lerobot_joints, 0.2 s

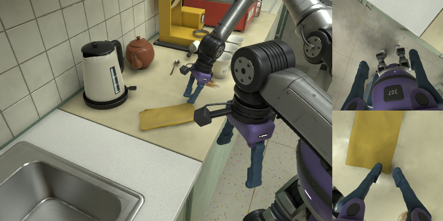R joints 4 119 -43 124 84 -26 -148, 344 -506 38, 34 -1 -94, -4 -100 -1, 28. L joints 99 4 -80 84 -82 101 -99, 443 -40 224, 0 0 -100, 0 -100 0, 100. Torso joints 227. Camera 687 244 623, -25 -74 -62, -95 31 0
{"right_j1.pos": 4.1, "right_j2.pos": 119.2, "right_j3.pos": -43.0, "right_j4.pos": 123.9, "right_j5.pos": 83.9, "right_j6.pos": -25.8, "right_j7.pos": -147.6, "right_grip.pos": 28, "left_j1.pos": 98.7, "left_j2.pos": 4.5, "left_j3.pos": -80.0, "left_j4.pos": 84.2, "left_j5.pos": -82.3, "left_j6.pos": 101.4, "left_j7.pos": -98.7, "left_grip.pos": 100, "t1.pos": 226.7}

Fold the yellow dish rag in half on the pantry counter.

{"right_j1.pos": 3.0, "right_j2.pos": 116.8, "right_j3.pos": -43.1, "right_j4.pos": 122.5, "right_j5.pos": 83.1, "right_j6.pos": -25.3, "right_j7.pos": -147.8, "right_grip.pos": 28, "left_j1.pos": 98.7, "left_j2.pos": 4.6, "left_j3.pos": -79.9, "left_j4.pos": 84.3, "left_j5.pos": -82.3, "left_j6.pos": 101.4, "left_j7.pos": -98.6, "left_grip.pos": 100, "t1.pos": 226.7}
